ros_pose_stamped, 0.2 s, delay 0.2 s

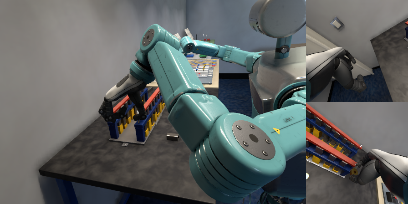R 549 -381 162, -1 1 -100, 98 -21 -1, 10, tips 15 28 124, 16 62 125, 6 44 64. L 524 296 252, 1 0 -100, -94 -34 -1, 28, tips 16 -17 107, 17 -76 108, 6 -44 74. Base. Camera 301 709 502, 29 -87 -39, -96 -28 -8
right_pose: {position: {x: 0.5492, y: -0.3806, z: 0.1619}, orientation: {x: -0.779, y: -0.627, z: 0.000, w: 0.005}}
right_gripper: {position: 0.0100}
right_thumb: {thumb_x: 0.0154, thumb_y: 0.0279, thumb_z: 0.1242}
right_index: {index_x: 0.0165, index_y: 0.0622, index_z: 0.1253}
right_middle: {middle_x: 0.0065, middle_y: 0.0436, middle_z: 0.0640}
left_pose: {position: {x: 0.5236, y: 0.2961, z: 0.2522}, orientation: {x: -0.819, y: 0.573, z: -0.002, w: 0.003}}
left_gripper: {position: 0.0280}
left_thumb: {thumb_x: 0.0157, thumb_y: -0.0169, thumb_z: 0.1066}
left_index: {index_x: 0.0166, index_y: -0.0762, index_z: 0.1076}
left_middle: {middle_x: 0.0063, middle_y: -0.0437, middle_z: 0.0743}
base: {forward: 0.0000, left: 0.0000, turn_left: 0.000}

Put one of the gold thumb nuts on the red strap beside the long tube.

right_pose: {position: {x: 0.5913, y: -0.3907, z: 0.1813}, orientation: {x: -0.763, y: -0.647, z: 0.001, w: 0.001}}
right_gripper: {position: 0.0000}
right_thumb: {thumb_x: 0.0174, thumb_y: 0.0464, thumb_z: 0.1191}
right_index: {index_x: 0.0186, index_y: 0.0451, index_z: 0.1191}
right_middle: {middle_x: 0.0065, middle_y: 0.0446, middle_z: 0.0632}
left_pose: {position: {x: 0.5237, y: 0.2962, z: 0.2521}, orientation: {x: -0.819, y: 0.574, z: -0.002, w: 0.002}}
left_thumb: {thumb_x: 0.0161, thumb_y: -0.0173, thumb_z: 0.1065}
left_index: {index_x: 0.0167, index_y: -0.0763, index_z: 0.1075}
left_middle: {middle_x: 0.0064, middle_y: -0.0437, middle_z: 0.0736}
base: {forward: 0.0001, left: -0.0002, turn_left: 0.000}
